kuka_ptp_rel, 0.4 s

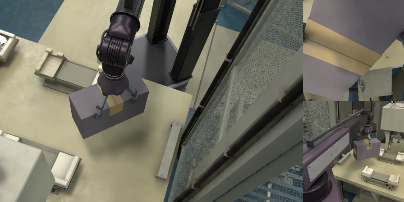R joints -50 157 181 0 -90 -42, 554 596 266, 0 1 -100, -2 100 1, 128, tips 0 -74 147, 59 35 149, -64 37 148. Torso joints 929. Camera 794 1042 1190, -33 -37 -87, -87 47 14

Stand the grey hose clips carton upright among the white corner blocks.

PTP_REL {A1 8.12, A2 16.7, A3 16.0, A4 -0.26, A5 -0.02, A6 18.25}
GRIP(113.2)
